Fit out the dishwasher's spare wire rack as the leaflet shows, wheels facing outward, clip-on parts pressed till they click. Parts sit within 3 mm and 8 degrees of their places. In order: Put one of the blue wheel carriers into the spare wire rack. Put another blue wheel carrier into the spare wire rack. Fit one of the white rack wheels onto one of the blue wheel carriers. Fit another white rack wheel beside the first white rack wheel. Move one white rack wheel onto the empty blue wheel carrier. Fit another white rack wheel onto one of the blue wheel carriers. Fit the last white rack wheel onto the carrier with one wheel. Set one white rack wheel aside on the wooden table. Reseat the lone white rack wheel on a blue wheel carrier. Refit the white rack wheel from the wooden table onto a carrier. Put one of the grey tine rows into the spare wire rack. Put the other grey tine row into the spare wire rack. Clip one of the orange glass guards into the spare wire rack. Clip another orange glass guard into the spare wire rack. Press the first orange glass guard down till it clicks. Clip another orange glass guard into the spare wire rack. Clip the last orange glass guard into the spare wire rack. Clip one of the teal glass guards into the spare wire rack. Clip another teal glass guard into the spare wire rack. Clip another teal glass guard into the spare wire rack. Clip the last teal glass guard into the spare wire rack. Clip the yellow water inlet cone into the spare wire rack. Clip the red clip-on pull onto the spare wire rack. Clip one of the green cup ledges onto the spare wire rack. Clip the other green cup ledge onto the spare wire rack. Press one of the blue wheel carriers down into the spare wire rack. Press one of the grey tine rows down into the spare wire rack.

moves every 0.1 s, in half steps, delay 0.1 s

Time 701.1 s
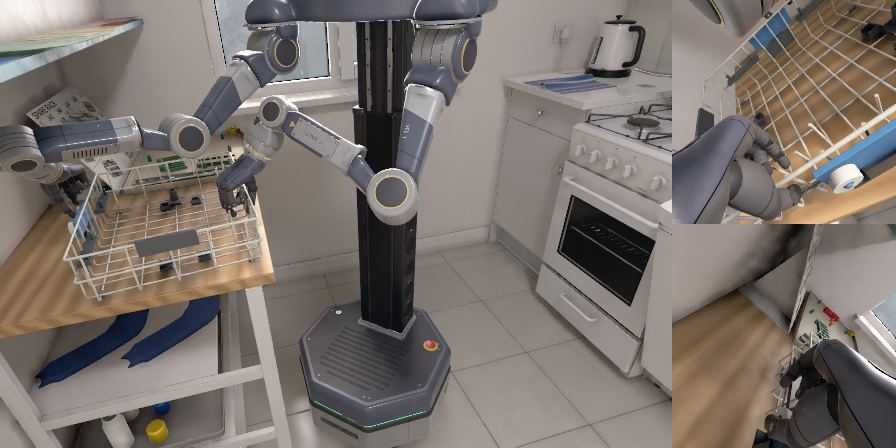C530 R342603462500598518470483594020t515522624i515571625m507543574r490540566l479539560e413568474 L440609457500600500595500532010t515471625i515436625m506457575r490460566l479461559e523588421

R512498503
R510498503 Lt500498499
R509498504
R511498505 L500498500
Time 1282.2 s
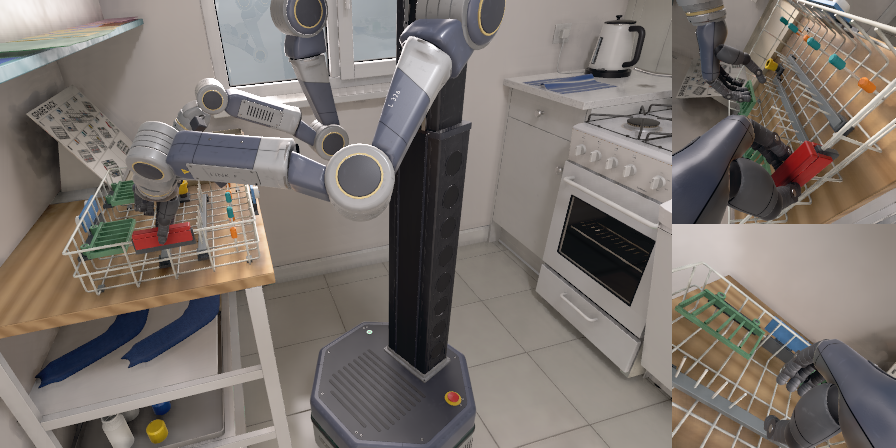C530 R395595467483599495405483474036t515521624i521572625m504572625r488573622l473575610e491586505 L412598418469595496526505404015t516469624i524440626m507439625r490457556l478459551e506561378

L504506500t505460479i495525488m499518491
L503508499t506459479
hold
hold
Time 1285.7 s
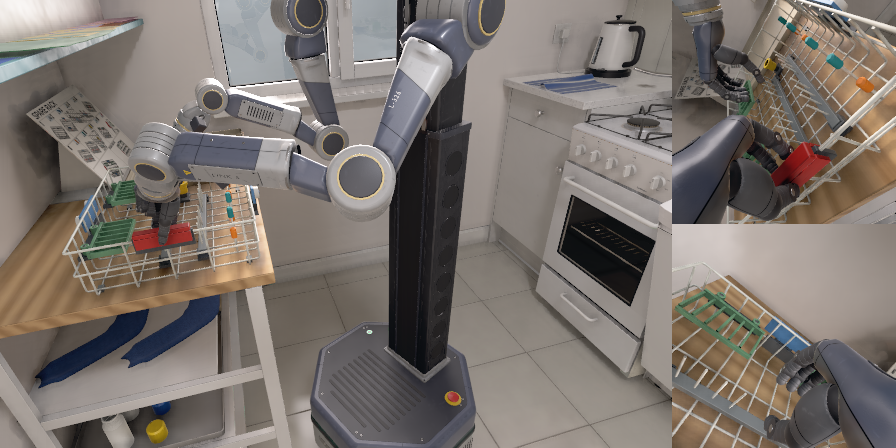C530 R395595468483599495405483474036t515521624i521572625m504572625r488573622l473575610e491586505 L412599418468595496526504404013t514469624i527441626m500441624r490457556l478458551e506561379

L503504499t503479494i496512496m504508497
Lt502484495i499511496m502507497
Lt502487497i499510497m501506498
Lt501488497i498508497m500505498
Lt501489497i498507498
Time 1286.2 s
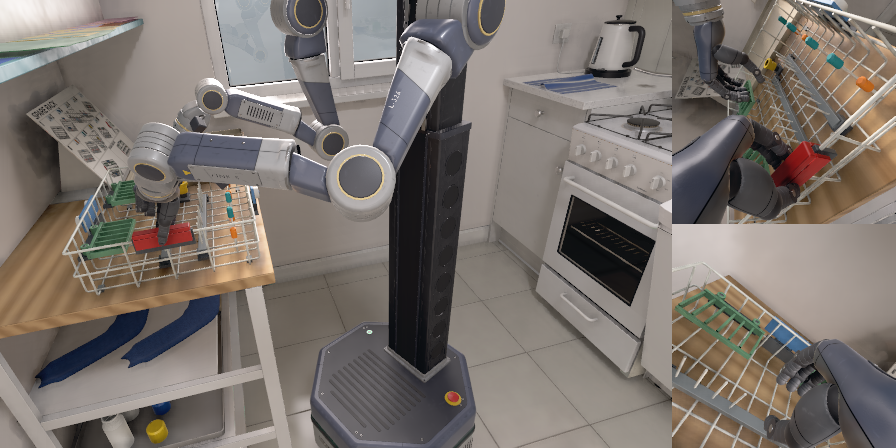C530 R395595468483599495405483474036t515521624i521572625m504572625r488573622l473575610e491586505 L412599418468595496526504404015t514470624i525439626m506439625r490457555l478458550e506561379

Lt501490497m500504498
Lt501491498m500504499r500500501l500501501
L503502499t501492498i499507498
Lr500501502l501501501
Lt502492498i499506498
Lm500504498l501500501
hold
hold
L503500499t502493499m500503499r500500501l500501501
hold
hold
L503500499
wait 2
L503498499
L503496499
hold
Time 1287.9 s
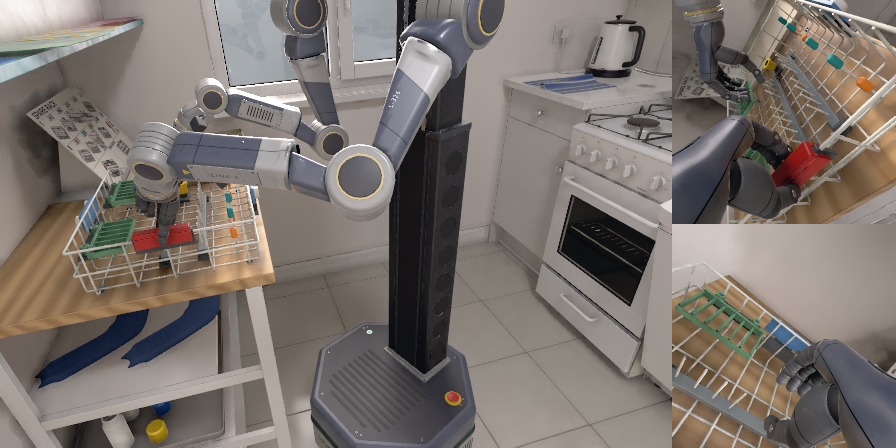C530 R395596468483599495405483474036t515521624i521572625m504572625r488573622l473575610e491586505 L412599418469595496526504404016t515470625i525439626m506438625r490458558l478460553e506561379

hold
L502496501
L501496503
hold
L501496503
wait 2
L502494501
L502492501
hold
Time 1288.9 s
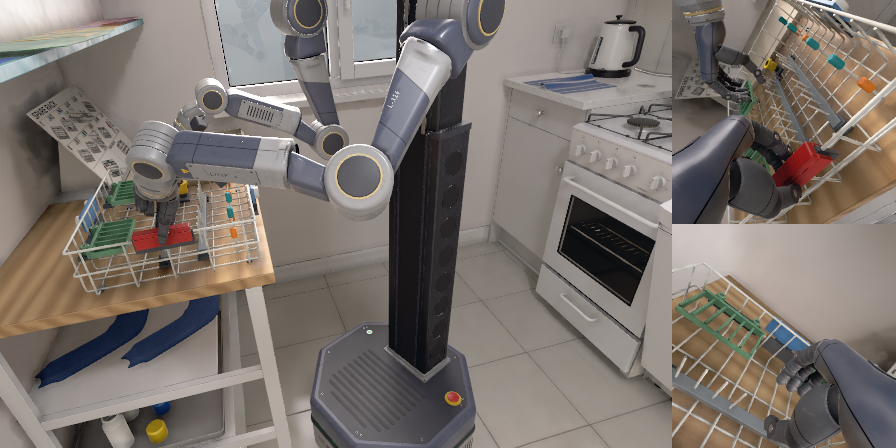C530 R395596467483599495405483474036t515521624i521572625m504572625r488573622l473575610e491586505 L412598418469595496526504404016t516471625i525440626m506439625r490458558l478460553e506561379

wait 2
L504498502
L504502502t500493498i499504499m500502499
L504504502t500498500i500501500m500501500
Lt500501500i500499500m500499500
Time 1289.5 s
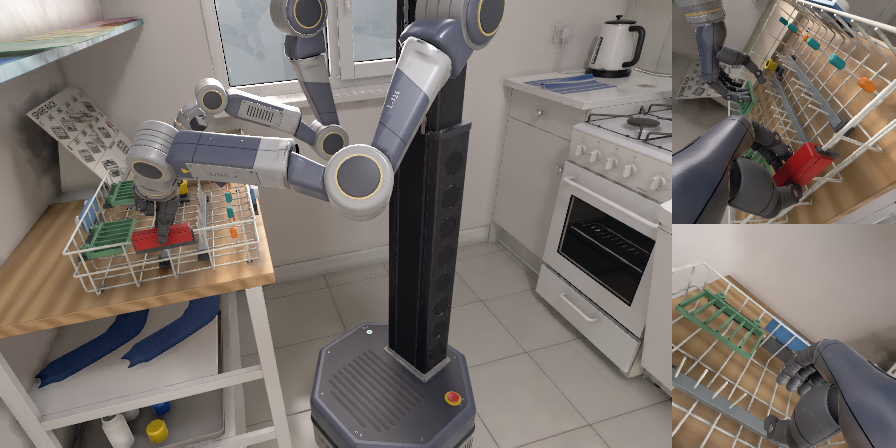C530 R395596467483599495405483474036t515521624i521572625m504572625r488573622l473575610e492586505 L412598418468595496526505404017t516471625i525440626m506439625r490458558l478460553e506561379

Lt500502500i500497500m500497500
Lt501503500i500496500m500496500
Lt501504500i500495500m500495500
Lt500509499i500487499m500489500r500500502l500501502
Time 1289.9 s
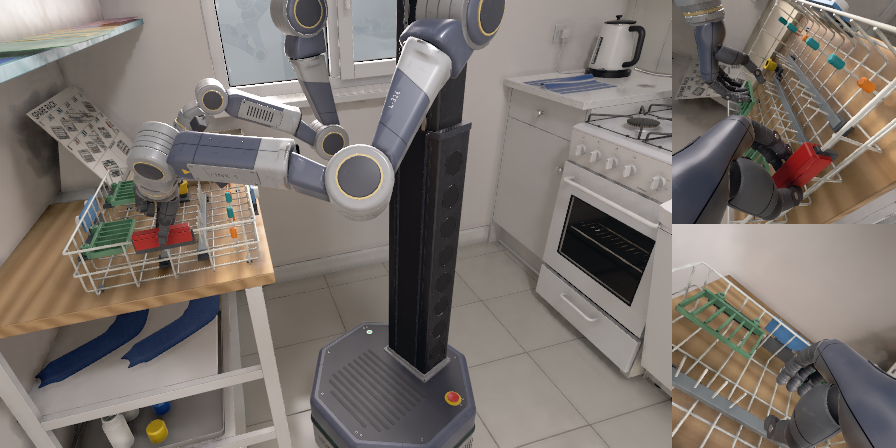C530 R395596467483599495405483474036t515521624i521572625m504572625r488573622l473575610e491586505 L412599418468595496526504404022t516474625i525437626m506437625r490458558l478460553e506561379

L503498499t499510499i499486499m500487500l500501504
Lt499507499r500503504
Lt499503500i499496500r500502504l500500503
Lm500499500r500501504l501500502
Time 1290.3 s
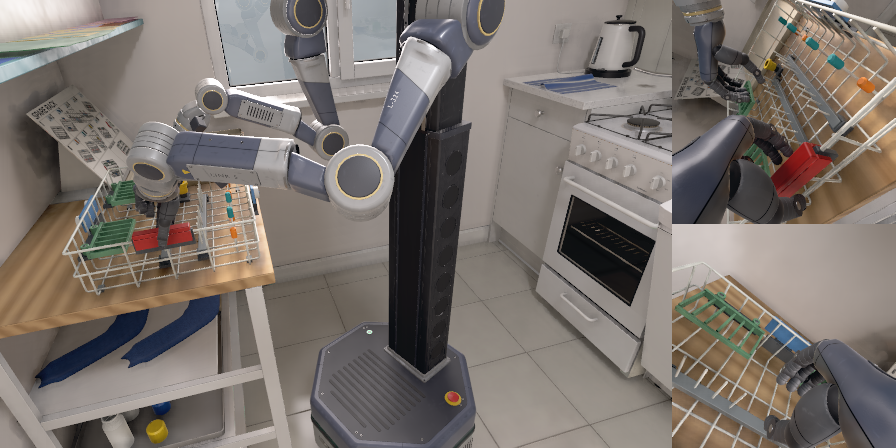C530 R395596467483599495405483474036t515521624i521572625m504572625r488573622l473575610e491586505 L412599418468595496526504403045t516483624i524423625m506424625r490459561l478461556e506561379

Lr500499503
Lr500500502l501500502
L502496501
L502494501
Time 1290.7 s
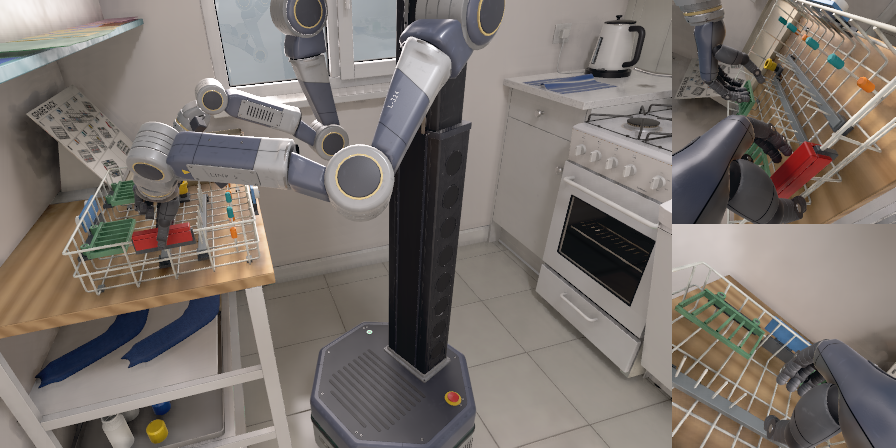C530 R395596467483599495405483474036t515521624i521572625m504572625r488573622l473575610e491586505 L412599418468595496526504404047t515484625i524422625m506422625r490460565l479461559e506561379

L502492501
L502490501
hold
hold
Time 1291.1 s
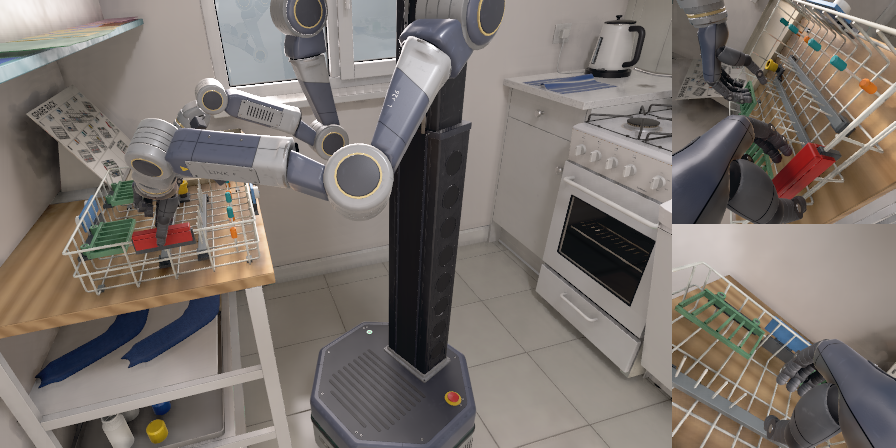C530 R395596467483599495405483474036t515521624i521572625m504572625r488573622l473575610e491586505 L412597418468595496526504404047t515484625i524422625m506422625r490460566l479461560e506561379

L503498499
hold
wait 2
L504484502
L506466501e497488488
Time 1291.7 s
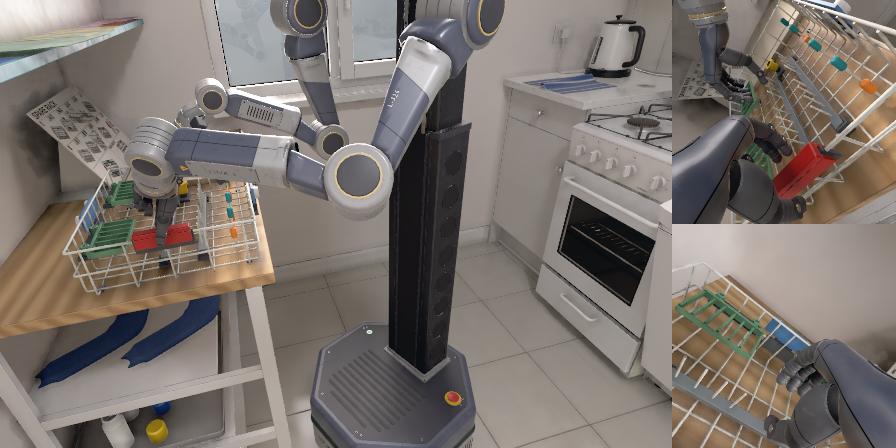C530 R395596467483599495405483474036t515521624i521572625m504572625r488573622l473575610e491586505 L412597418469595496526504404047t515484625i524422625m506422625r490460566l479461560e506560379

L519454498500496500500e507490481
L538452496501492498500e521500479
L553456492501488498500
L563462488499484497500
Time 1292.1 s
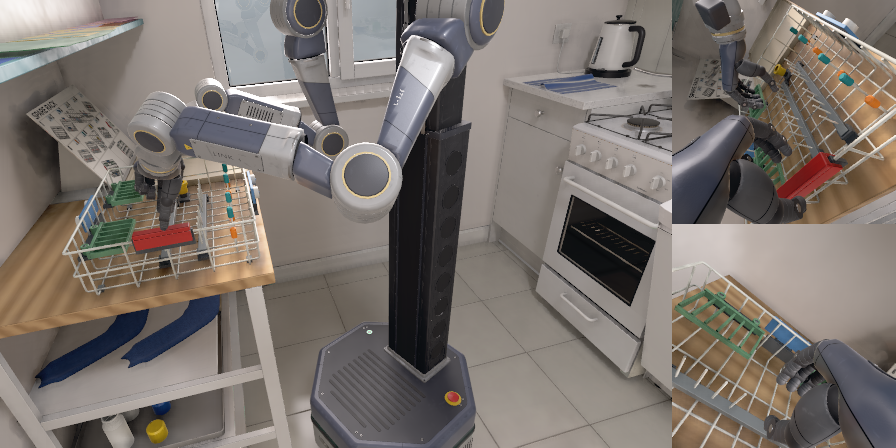C530 R395596467484599495405483474036t515521624i521572625m504572625r488573622l473575610e491586505 L417587417469595495530505405047t515484625i524422625m506422625r490460566l479461560e508559375

L569472491499482497500
L571482494500480496500
L572488497500478496500
L574488498498480495500
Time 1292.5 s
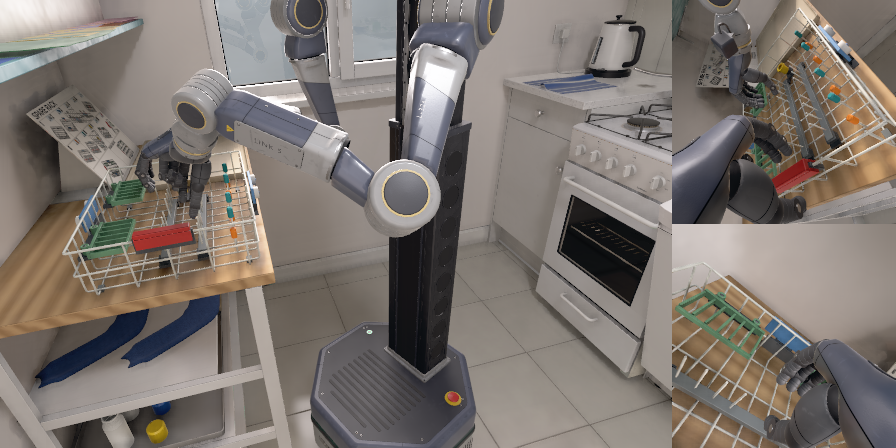C530 R395596467483599495405483474036t515521624i521572625m504572625r488573622l473575610e491586505 L432582415472596490543504410047t515484625i524423625m506423625r490460566l479461560e519565373

L574486498498480495500
L572486497500478496500
L573486495500478496500
L571486496498480495500
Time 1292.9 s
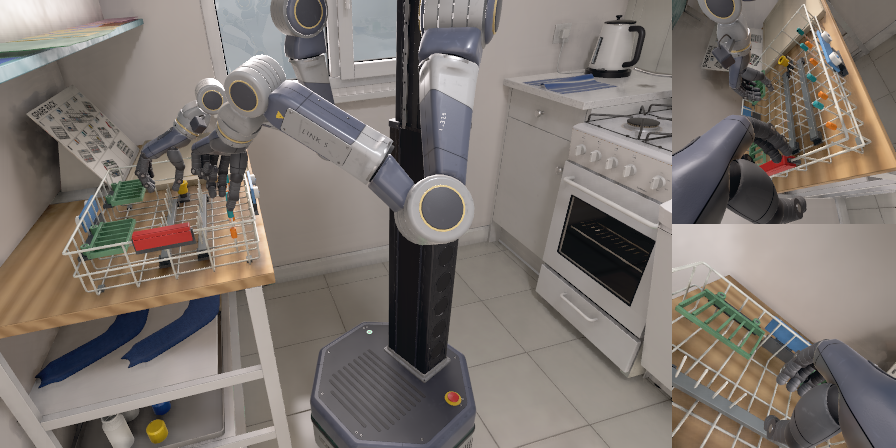C530 R395596467483599495405483474036t515521624i521572625m504572625r488573622l473575610e491586505 L448579414476596486558502418047t515484625i524423625m506423625r490460566l479461560e531571375

L556488498499484497500e534512512
L542494500499488497500
L522498500
hold
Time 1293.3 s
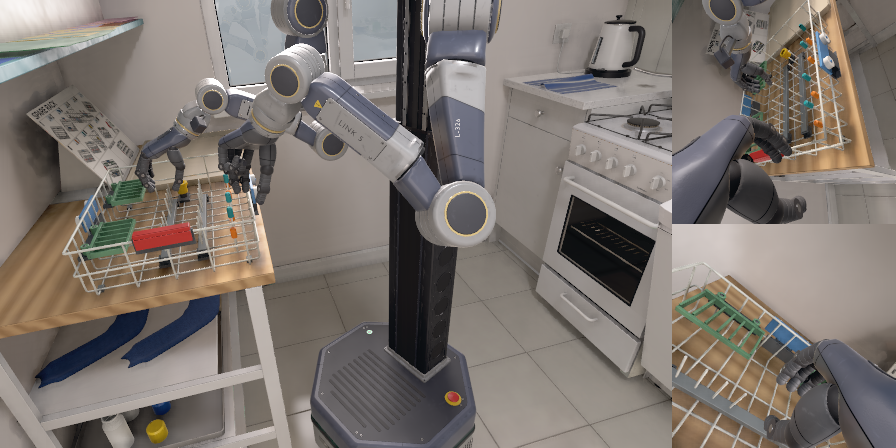C530 R395595467483599495405483474036t515521624i521572625m504572625r488573622l473575610e491586505 L459577414480596483567501425047t515484625i524423625m506423625r490460566l479461560e539575379

hold
L501498503
hold
R500498500t500503500i500498500m500498500r500498500l500498500
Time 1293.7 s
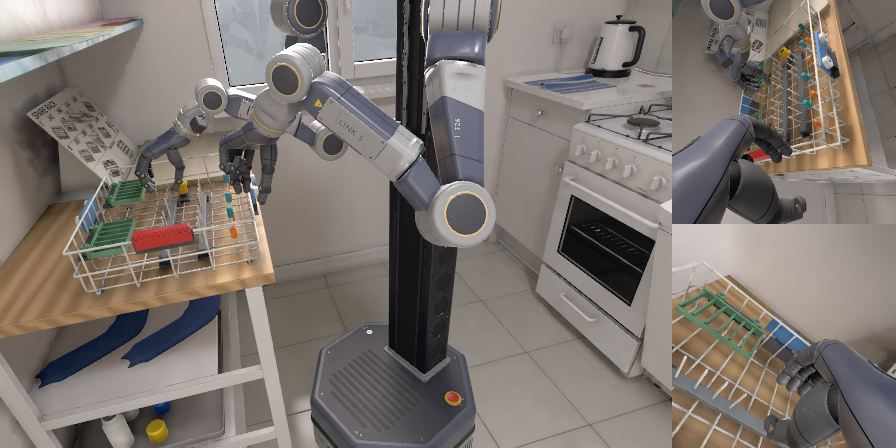C530 R395596467483599495405483474036t515521624i521572625m504572625r488573622l473575610e491586505 L459577414480597483566500425047t515484625i524423625m506423625r490460566l479461560e539575379

R490500497499500502500t500506499i500496499
R477502493498500504500t500502500i500497500m500497500r500496500 L502500501
R461504488497500505500t500503501i500495500m500495500r500495500l500496500
R449508486498500508500t500506501m500495500r500494500l500496500
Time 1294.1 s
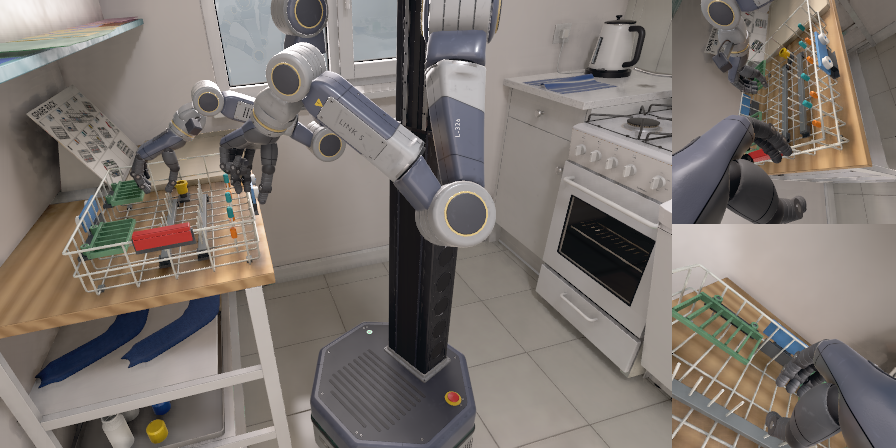C530 R391596466482598495405481474030t515524624i521569625m504569625r488570622l472573610e489586504 L459577414480597483566500425047t515484625i524423625m506423625r490460566l479461560e539575379

R444508487498500508500t500503500i500495500m500495500r500494500l500495500
R444506487498500508500t500505500i500495500m500495500r500494500l500495500
R445506485498500508500t500504500i500495500m500495500r500494500l500494500
R446508483i500495500m500495500r500494500l500494500
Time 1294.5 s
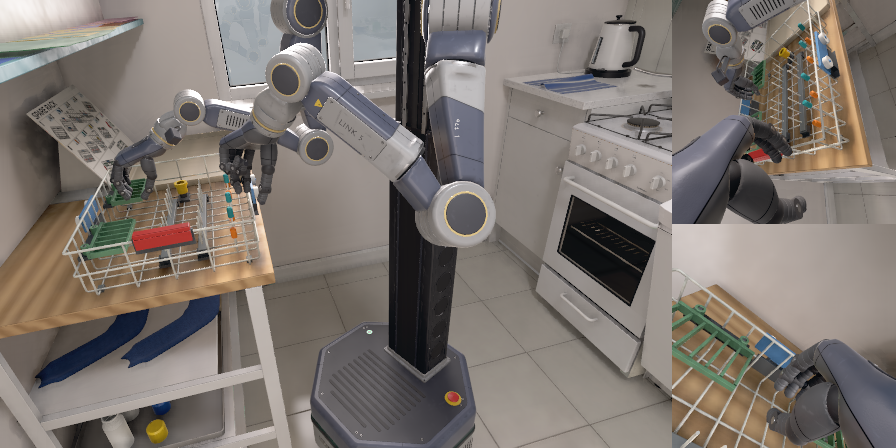C530 R379598463477597493407476474018t515529624i521563625m504563625r488562622l472566610e482586500 L459577414480597483566500425047t515484625i524423625m506423625r490460566l479461560e539575379

R444510482t500505500i500495500m500495500l500494500
R445510485t500505500i500495500m500495500r500497500l500495500
R457508488t500505500m500497500
R470504492t500505498i500497499m500498499
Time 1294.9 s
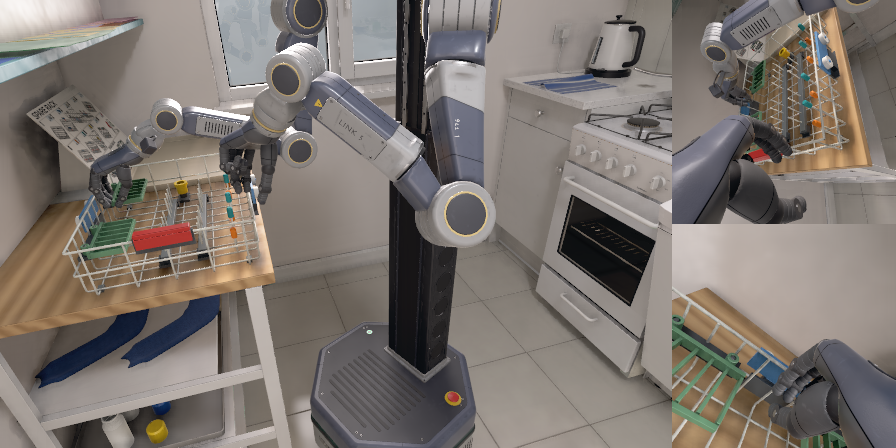C530 R366600459476597493407475474006t515535625i521557626m504557625r488557622l472559610e472586495 L459577414480597483566500425047t515484625i524423625m506423625r490460566l479461560e539575379

R486500498t501512496i500493498m500497499
Rt499500500i501500500m501500500
Rt499497502i500502501m500502501
hold
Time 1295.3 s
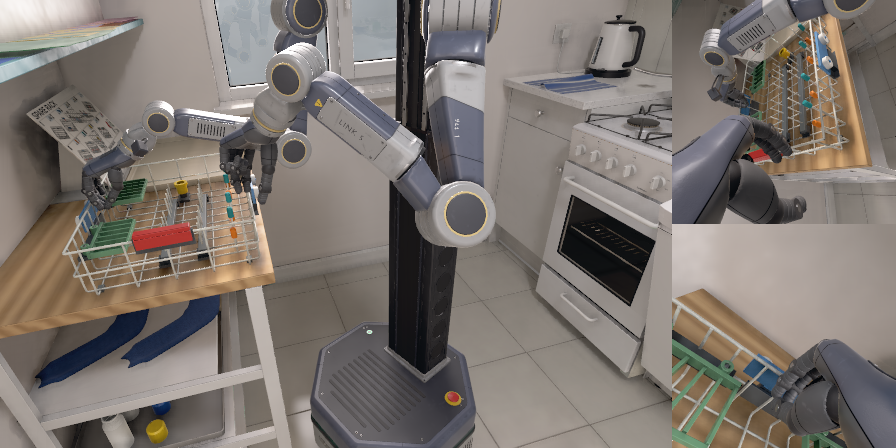C530 R363601458475597493407474474000t515541623i521554625m504554625r488557622l472558610e469585494 L459577414480597483566500425047t515484625i524423625m506423625r490460566l479461560e539575379

hold
R496500498
R492500498m500502501
R488500497
R486500498m500505502
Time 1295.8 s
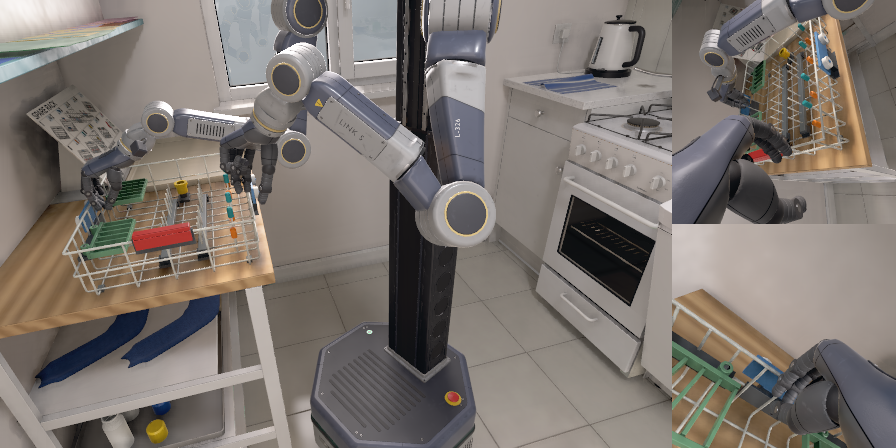C530 R363601458475597493407474474001t515538625i521556626m504552624r488556622l472558610e468585494 L460577414480597483566500425047t515484625i524423625m506423625r490460566l479461560e539575379

R484502497m500508503
R482506496m499509504
R478506494m499512506
R472506493i501503501m499516507
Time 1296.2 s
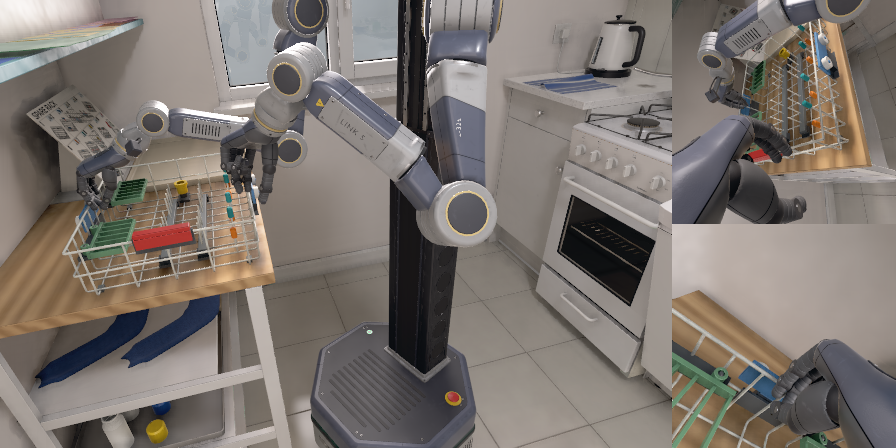C530 R360600458475597493407474474000t515538625i521553625m505547621r488554621l472558610e465584492 L460577414480596483566500425047t515484625i524423625m506423625r490460566l479461560e539575379

R465508490498500499500i501506502m499518508r499505501
R461510488i501508502m499520508r499507502
R469510490i501511503m499523509r498509503
Ri501513504m499525510r498510504
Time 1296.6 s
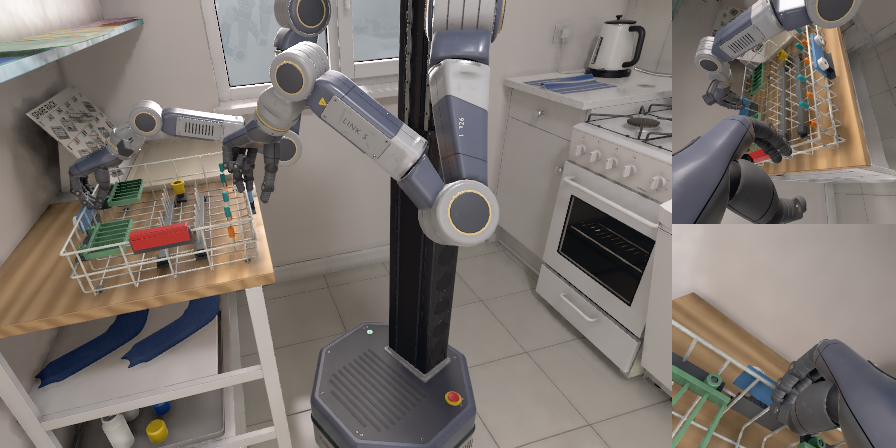C530 R356599457475597493407474475000t514537625i521548623m505546620r488550619l472558610e462583491 L461577414480596483566500425047t515484625i524423625m506423625r490460566l479461560e539575379

Ri501514505m499526510r498510504
Ri501515505m499526510r498510504
Ri501516504m499527509r499510504
Ri501515504m499527509
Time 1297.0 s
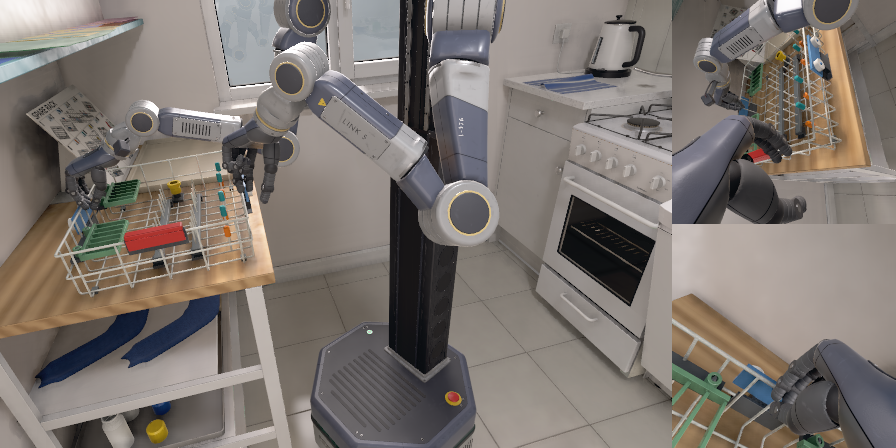C530 R355599456475596493407474475000t515537625i521551624m504551623r487555621l472558610e461583490 L461577414480596483566500425047t515484625i524423625m506423625r490460566l479461560e539575379

Ri501515504m499527509
Rm499525508
Ri501512503m499525507
Rr500503501
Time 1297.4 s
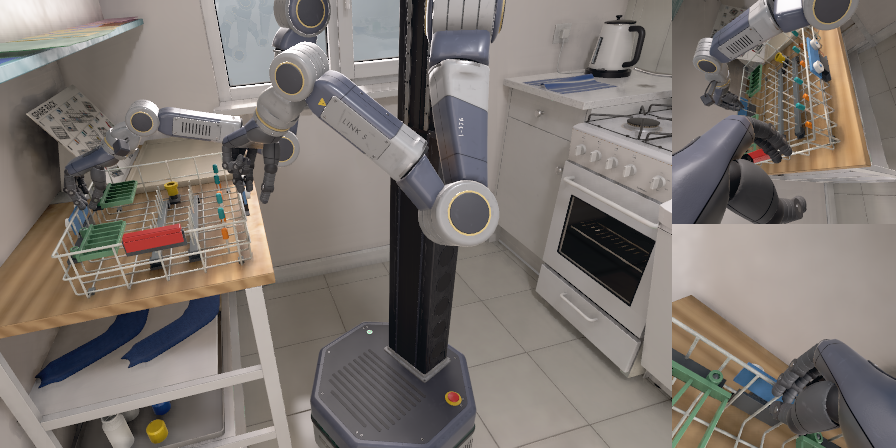C530 R355599456474596493407473475003t515537625i521556626m504556625r487560623l472558610e461583490 L460577414480596483566500425047t515484625i524423625m506423625r490460566l479461560e539575379

Rr500501501
R496518498m498523506
R509518500i501510502r500499500
R516520499500498500500i501508501r500496498
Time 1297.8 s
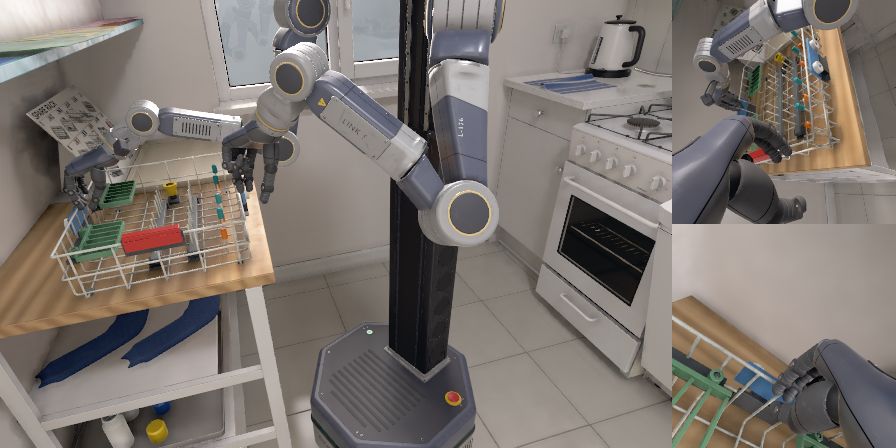C530 R356599456474596493407473475006t515538625i521559627m504558626r487561624l472558610e461583491 L460577414480596483566500425047t515484625i524423625m506423625r490460566l479461560e539575379

R518520500498498504500i501503500m499516504r501496498
R513524500497498505500i500497499m500512503r501497499
R509524500497496507500i499492498m501507502
R505522498497496507500i499491499m501504502
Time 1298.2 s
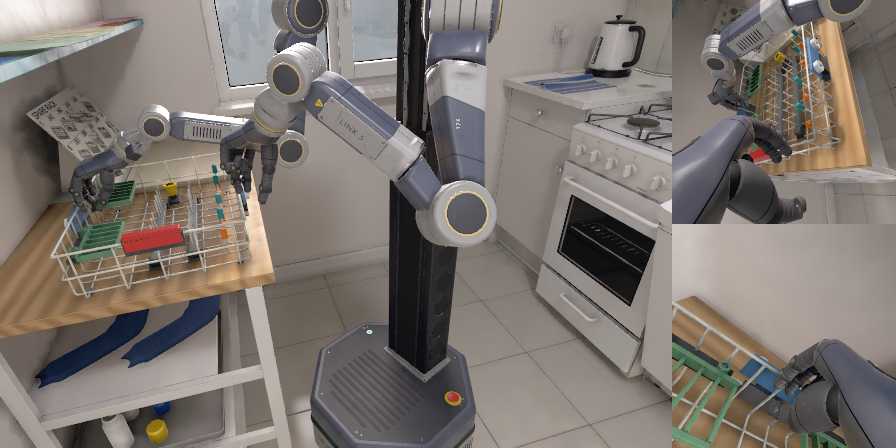C530 R359601457470595492408468475014t515538625i522565627m502568629r488557622l472558610e467585493 L460577414480597483566500425047t515484625i524423625m506423625r490460566l479461560e539575379

R502518496497498505500i499494499m501501501
R500516496m501498500
Rm501495499
Rm501494499
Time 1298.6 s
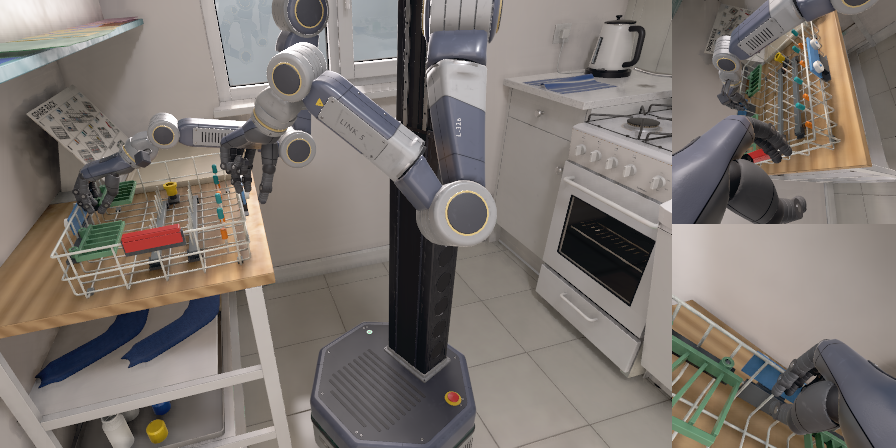C530 R359602457464593490411462475009t515538625i521556626m503567630r488557622l472558610e471586495 L460577414480596483566500425047t515484625i524423625m506423625r490460566l479461560e539575379

Rm501493498
Rm501495498
R497498496m501497498
R493498497
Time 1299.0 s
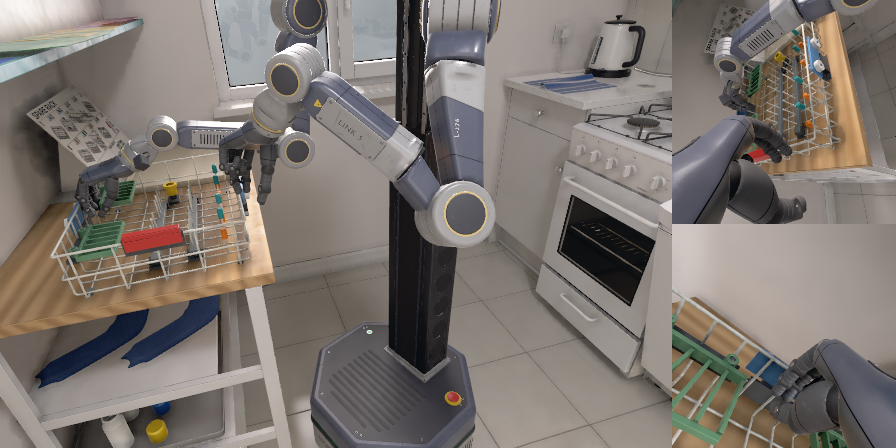C530 R359604456465593490410464474004t515538625i521556626m504558627r488557622l472558610e471586495 L459577414481597483566500425047t515484625i524423625m506423625r490460566l479461560e539575379

R490498497m500500499
R486500498
R482500496m500505502
R480502495m500509504
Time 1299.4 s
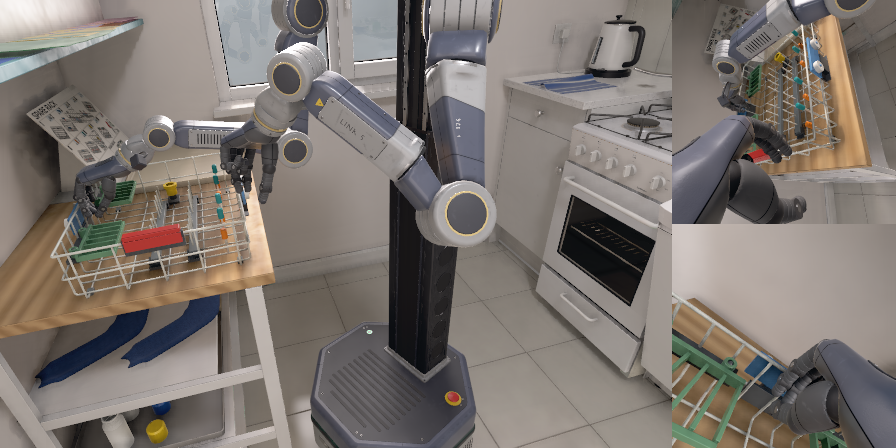C530 R357604456465593490410464474000t515538625i521556626m505549622r488557622l472558610e469585494 L460577414480596483566500425047t515484625i524423625m506423625r490460566l479461560e539575379

R476502495m499513506r499501500
R469502494m499516507r499503501
R463502493m499518507r499504501
R460502492m499520508r499505501
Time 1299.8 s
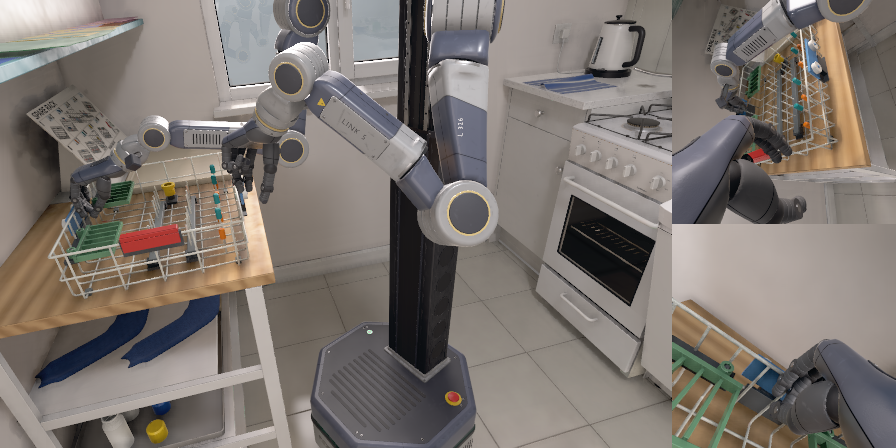C530 R354603455465593490410464475000t515537625i521556625m505545620r488553620l472558610e466584493 L460577414480596483566500425047t515484625i524423625m506423625r490460566l479461560e539575379

R460504490m499523508r499506502
R460506490m499524508r499507502
R469506494m499525508r499507502
Rm498526508r499506502
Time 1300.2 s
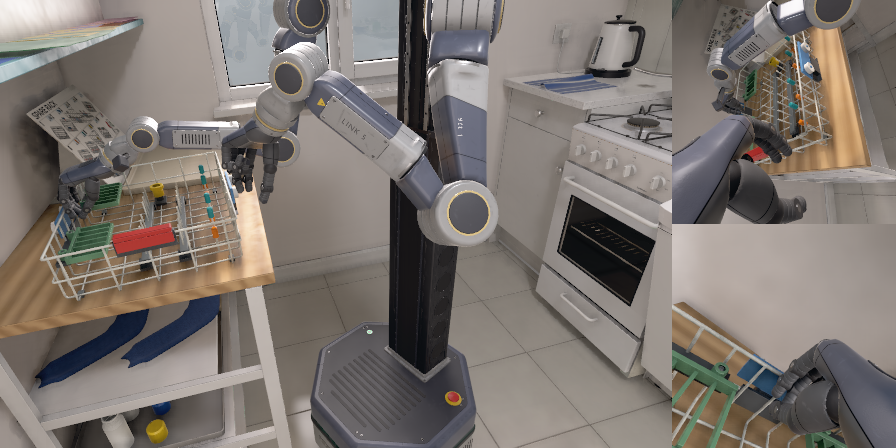C530 R349603454465593490410463475000t515537625i521555625m505548622r487555621l472558610e461583490 L460577414480596483566500425047t515484625i524423625m506423625r490460566l479461560e539575379

Rm498526508
Rm498526507
Rm499525506r501500500
Rr501497499
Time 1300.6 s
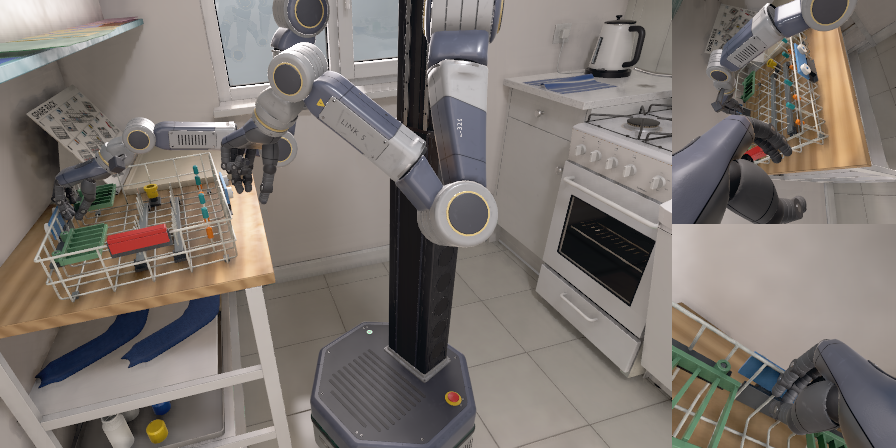C530 R347603453465593490411463474002t515537625i521556626m504554625r487560623l472558610e460583490 L460577414480596483566500425047t515484625i524423625m506423625r490460566l479461560e539575379

Rr501496499
hold
Rm499517504
Rm499515504
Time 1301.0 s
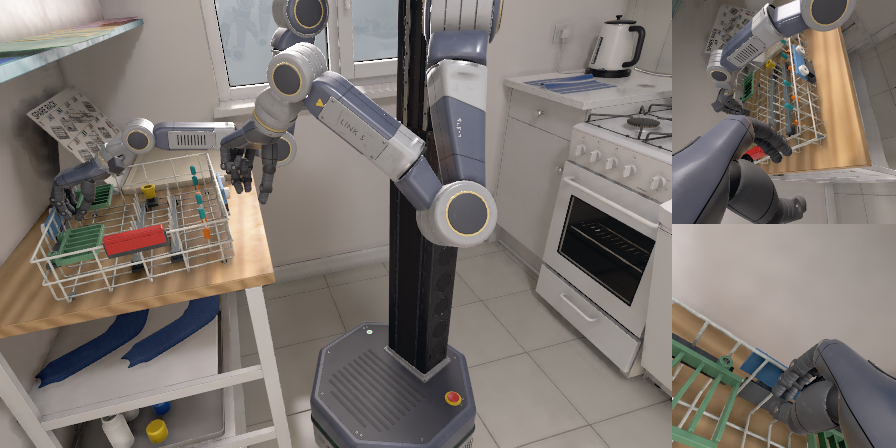C530 R347604453465593490410464474005t515538625i521556626m504561627r488557622l472558610e460583490 L460577414480597483566500425047t515484625i524423625m506423625r490460566l479461560e539575379

Rm499513504
R496500500m499512503
R503500504m499511503
R509500504m499509502
R512498503m500506501
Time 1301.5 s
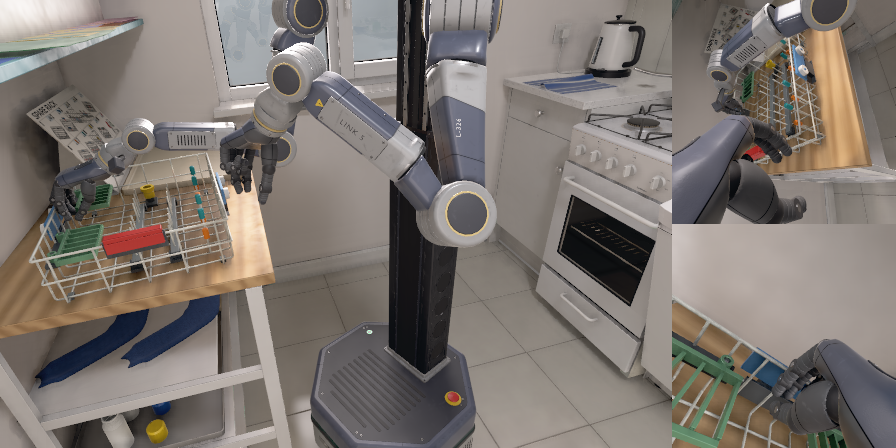C530 R347604453465593490410464474007t515538625i521556626m503564628r488556622l472558610e460583490 L460577414480597483566500425047t515484625i524423625m506423625r490460566l479461560e539575379

R514498498500498500500m500501500
R516498490500494500500m500497499
R514498485500492500500m501490497
R510498480500494500500m501489497
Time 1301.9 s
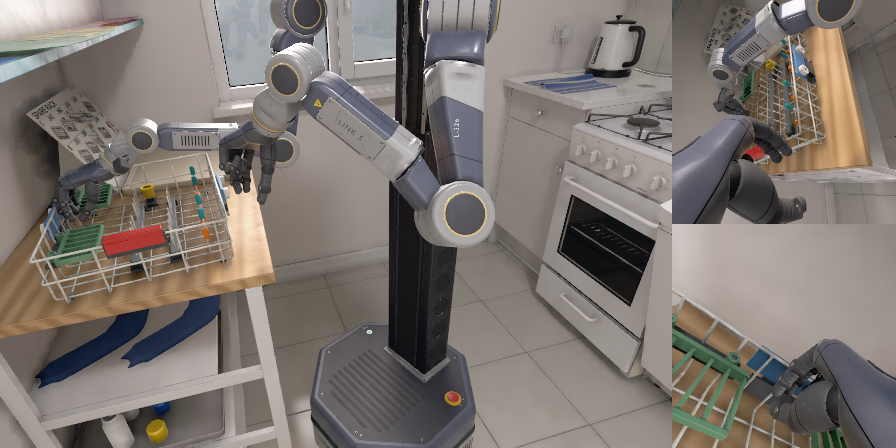C530 R350604452466593489411464472009t515538625i521556626m503567629r488556622l472558610e462583491 L459577414480597483566500425047t515484625i524423625m506423625r490460566l479461560e539575379

R508500479m501492497
R501498485
R497498492
R499498497
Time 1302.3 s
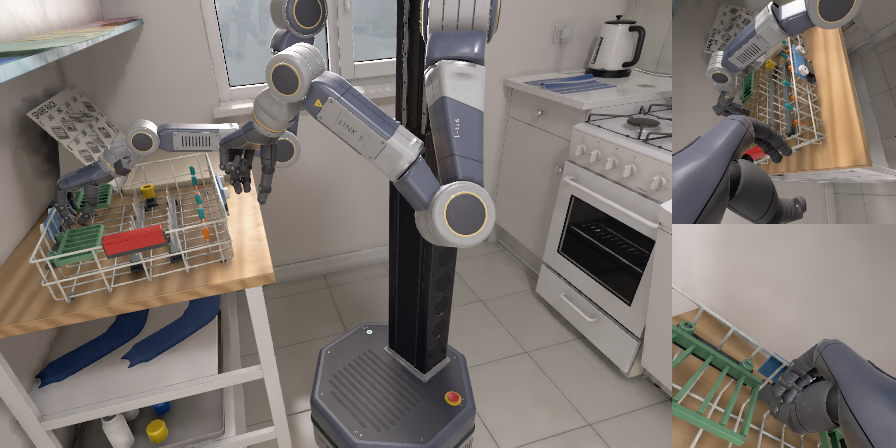C530 R351604448466593488412464470003t515537625i521556626m504557625r488556622l472558610e462583491 L459577414480597483566500425047t515484625i524423625m506423625r490460566l479461560e539575379

hold
hold
R497498501
R492498498
R487498498
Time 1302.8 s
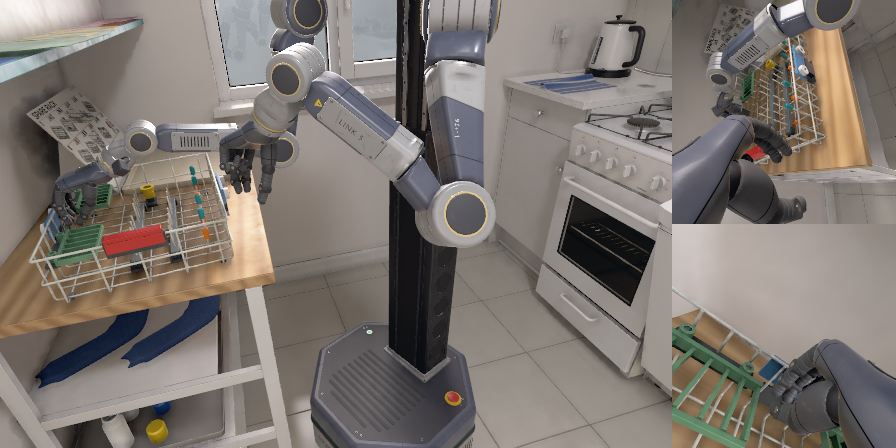C530 R350604448466593488412464470003t515537625i521556626m504556625r488556622l472558610e461583490 L459577414480597483566500425047t515484625i524423625m506423625r490460566l479461560e539575379

R487500498
R487498498
R486500498
R478502496m499504502
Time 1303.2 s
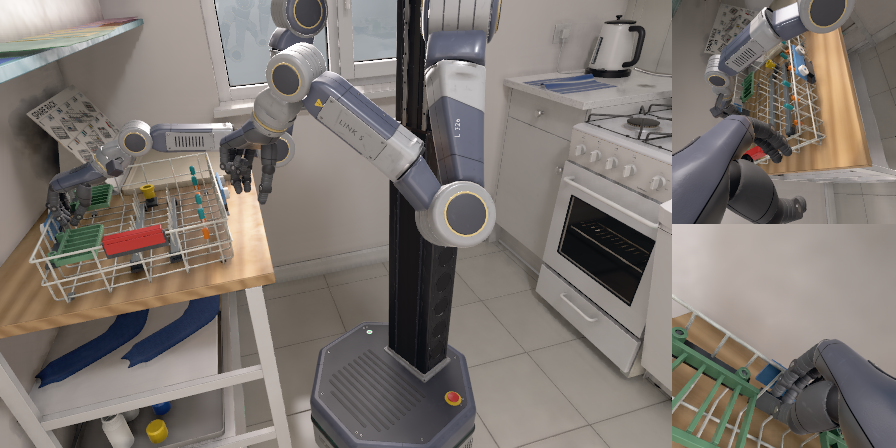C530 R348604447466593488412464470001t515537625i521556626m505552623r488555621l472558610e459582489 L460577414480597483566500425047t515484625i524423625m506423625r490460566l479461560e539575379

R471502495m499507504r499504501
R468502493m499511505r499507502
R463502493m499514506r499509503
R463502493i501502500m499516506r499511504
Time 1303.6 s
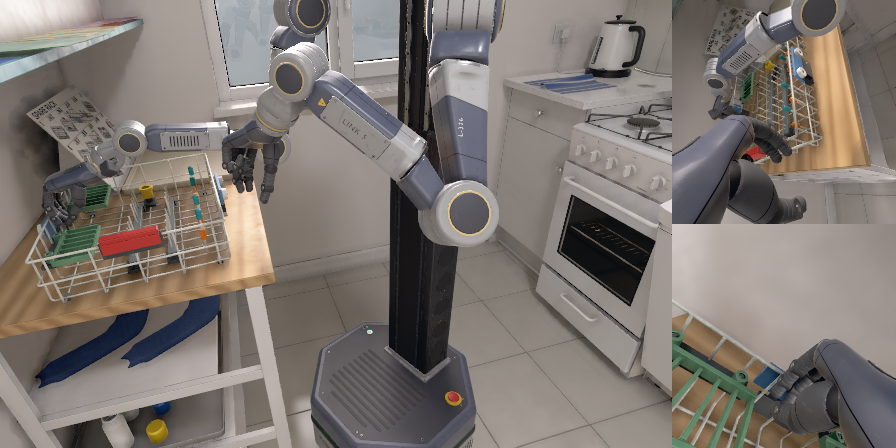C530 R345603446465593489412464471000t515537625i521554625m504547622r488550619l472558610e455581488 L460577414480596483566500425047t515484625i524423625m506423625r490460566l479461560e539575379

R466502492m498518506r498512505
R476502495m498519506r498513504
Rm498519507r498513504
Rm499515505r499508502
